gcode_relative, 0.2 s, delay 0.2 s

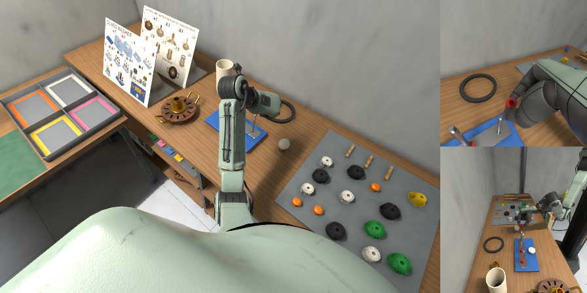R 621 307 180, 33 26 -91, 63 -78 0, 8, tips 20 37 149, 21 73 150, 8 54 75, -13 51 67. Base. Camera 84 48 767, 42 38 -82, 67 -74 0

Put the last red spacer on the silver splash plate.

G91 G1 X-0.2 Y1.6 Z0.2 A0.0 B0.0 C0.0 S0.0
